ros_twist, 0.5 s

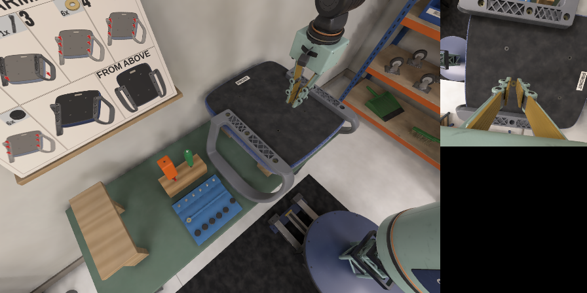R 1 -652 276, 2 0 -100, -1 -100 0, 17. Base. Camera 544 -409 841, -31 -39 -87, -78 63 -1

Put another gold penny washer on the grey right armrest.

twist: {linear: {x: -0.232, y: -0.021, z: -0.008}, angular: {x: 0.00, y: 0.00, z: 0.00}}
gripper: {position: 0.012}
cmd_vel: {linear: {x: 0.000, y: 0.000}, angular: {z: 0.000}}
